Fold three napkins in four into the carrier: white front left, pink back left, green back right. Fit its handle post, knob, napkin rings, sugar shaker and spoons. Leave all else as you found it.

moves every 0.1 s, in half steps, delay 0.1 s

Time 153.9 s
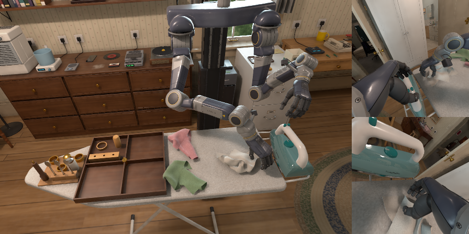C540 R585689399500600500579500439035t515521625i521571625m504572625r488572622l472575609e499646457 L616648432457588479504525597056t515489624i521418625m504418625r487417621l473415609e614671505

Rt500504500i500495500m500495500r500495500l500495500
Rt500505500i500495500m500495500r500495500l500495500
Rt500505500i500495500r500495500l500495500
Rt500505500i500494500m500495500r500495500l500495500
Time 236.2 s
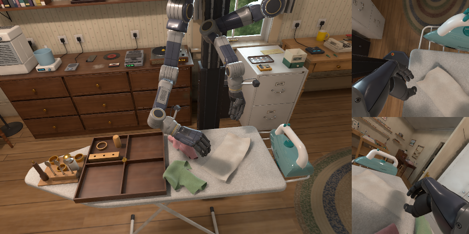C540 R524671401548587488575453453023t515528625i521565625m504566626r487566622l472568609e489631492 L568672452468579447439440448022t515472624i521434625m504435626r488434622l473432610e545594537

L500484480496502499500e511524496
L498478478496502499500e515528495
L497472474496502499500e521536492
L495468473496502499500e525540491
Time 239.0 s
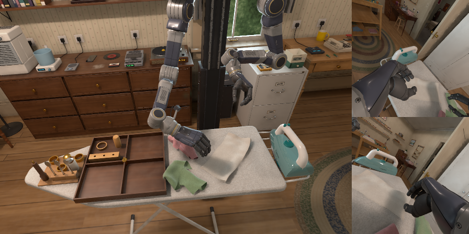C540 R525671401548587488575453453023t515528625i521565625m504566626r487566622l472568609e489630492 L570647452459555427409480536022t515472624i521434625m504435626r488434622l473432610e635632526

L512514518501506494500e523490504
L509508513499504496500e515494503
L505504507
L501502504
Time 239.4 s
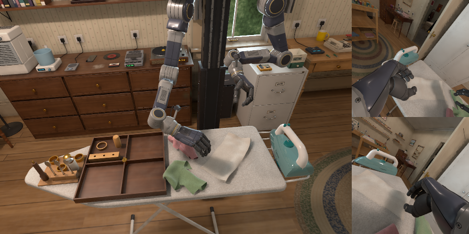C540 R525671401548587488575453453023t515528625i521565625m504566626r487566622l472568609e489631492 L573650456458557429410486541022t515472624i521434625m504435626r488434622l473432610e641630527

hold
hold
hold
R509494506501500506500t500496500i500504500m500503500r500504500l500504500 L503502504500502500500t500506500i500494500m500494500r500494500l500494500
R520490508502500512500 L503504505500506500500t500515500i500486500m500486500r500489500l500487500
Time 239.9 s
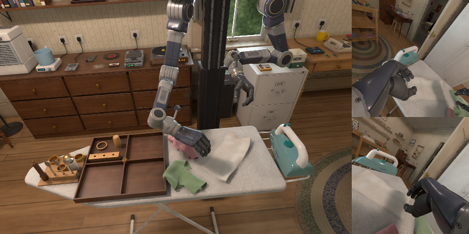C540 R525671401547587488575453453023t515528625i521565625m504566626r487566622l472568609e489631492 L573651456458557429410486542022t515472624i521434625m504435626r488434622l473432610e641630527

R531486512505500515500t500497500m500503500 L505508507498508498500t500518500i500482500m500482499r500483500l500485500
R542482514506500519500 L510510508498510498500r500488500
R546484515504500522500e502502508 L510512508498512498500m500493500r500491500l500494500
R546486517506500521500 L507512507496512499500l500496499e526484507
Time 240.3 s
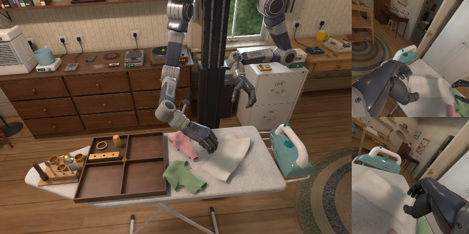C540 R532668404535593492580465452030t515524625i521569625m504569626r487570622l472571609e490632494 L574653457454557432413487548057t515489624i521417625m504417625r488418622l473417610e646628527

R544488518506502521500 L507512507496512499500e523484514
R546490517504502522500 L507510507498512498500e523484512
R546492517504500522500 L505510507498510498500l500499500e524484506
R546494517507500523500 L505510507498510498500
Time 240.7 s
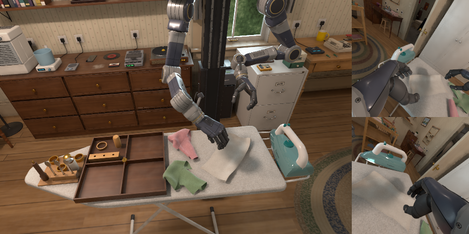C540 R541666408519598495584481450030t515524625i521569625m504569626r487570622l472571609e491632495 L575655458449556435418489556060t515491624i521416625m504415626r488415622l473414609e651624529

R546496517507500523500 L507512507498512498500
R548496517504500522500 L507514507498512498500
R551498519504500522500 L507512507496512499500
R553500522506500521500 L507512507496512499500
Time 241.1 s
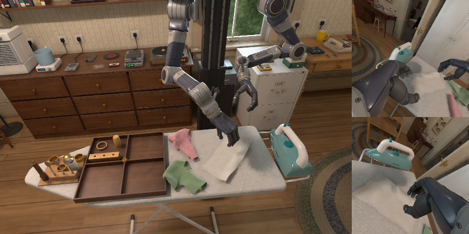C540 R551666411502600500586498449030t515524625i521569625m504569626r487570622l472571609e492631490 L577658459444555438423491563060t515491624i521416625m504415626r488415622l472413609e656620529

R556502524506500521500 L505512507498510500500
R560506527506498521500 L505510507498510498500
R563510528506498521500 L507510507498512498500
R565514528506498521500 L507512507498512498500e517484505
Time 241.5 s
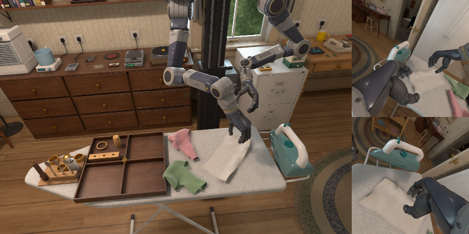C540 R563667417485599505585515450030t515524625i521569625m504569626r487570622l472571609e496628482 L578661461439554442428494569060t515491624i521416625m504415626r488415622l472413609e661617528

R565516528506498521500 L505512507496512499500e513488512
R563516528506498521500 L504512509496512499500e511488512
R556518526506498521500 L506512509498510498500
R549522523506498521500 L505510507498510498500
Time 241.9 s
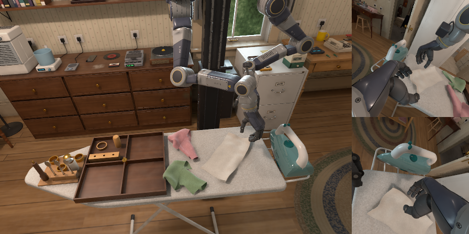C540 R577671423468594509582532453030t515524625i521569625m504569626r487570622l472571609e505624472 L579664462435554447435496576060t515491624i521416625m504415626r488415622l472413609e664613530

R540526519506498521500 L505510505498512498500
R532528516506498521500 L503512505498512498500
R521530512504498520500 L504512507498512498500
R512532508504498520500 L505510507498510498500e509488504
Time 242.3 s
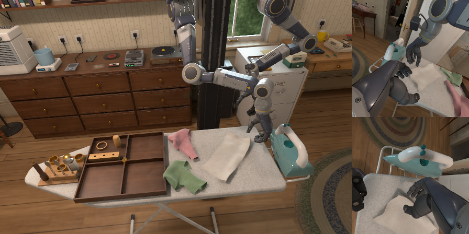C540 R585677426452587513576548456030t515524625i521569625m504569626r487570622l472571609e519617466 L580667463431553452442498581060t515491624i521416625m504415626r488415622l472413609e667610529

R503532504503498516500 L503506505496508499500e505492513
R498526502502498510500 L501506504498506498500
R498514502501498506500 Le502498508
R498504502 L498500502
